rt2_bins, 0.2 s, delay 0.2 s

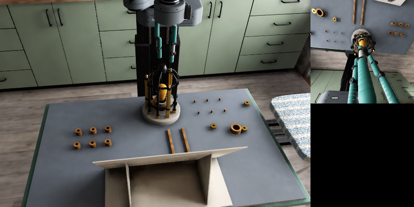R 445 14 318, 1 1 -100, 82 -57 1, 43. Base. Camera 1279 -61 863, -72 3 -69, 3 100 1

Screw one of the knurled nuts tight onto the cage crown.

0 140 154 105 127 129 147 177 128 128 128
